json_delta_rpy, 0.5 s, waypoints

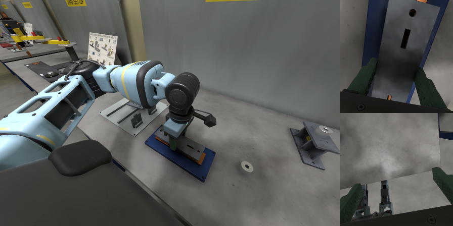R 383 -295 285, 0 0 -100, 0 -100 0, 110. L 417 157 65, -1 1 -100, -100 0 1, 58. Base. Head 34 42. Camera 200 47 418, 61 42 -67, 56 -83 0

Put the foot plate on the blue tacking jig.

{"right": {"position": {"x": -0.2, "y": -0.2, "z": 0.0}}, "left": {"position": {"x": 3.0, "y": -2.2, "z": -10.9}, "grip": 0.43}, "base": {"forward": -0.1, "left": 0.2, "turn_left": 0.0}}
